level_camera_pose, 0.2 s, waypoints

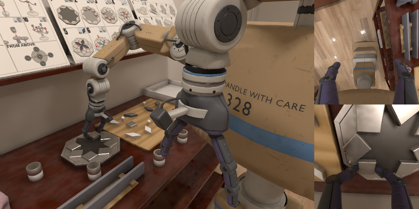R -268 478 774, -21 97 14, -57 0 -82, 36, tips 0 -26 146, 0 27 146. L 66 244 279, 0 100 0, -64 0 77, 126, tips 0 75 146, 0 -74 147. Base. Camera 1276, 0 40 92, 100 -1 0
R433620443479597514443500418036t500500500i500500500 L516561320500600500436500577126t500500500i500500500 B500500500

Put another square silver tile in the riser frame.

R433620444479597514443500418022t500507498i500489497 L517561320500600500436500577126
